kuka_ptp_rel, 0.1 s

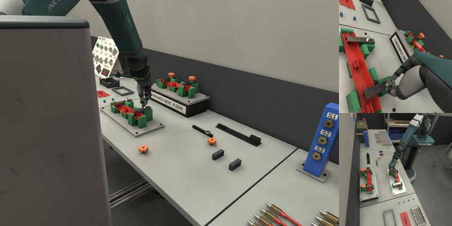R joints 49 48 92 3 0, 492 -482 87, 0 0 -100, 65 -76 0, 8, tips 15 29 124, 16 61 125, 7 44 63. Torso joints 736. Base. Camera -302 -76 445, 75 -51 -42, -55 -83 3

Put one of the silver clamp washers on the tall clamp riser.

PTP_REL {A1 0.04, A2 0.21, A3 -0.22, A4 0.02, A5 -0.04}
GRIP(0.0)
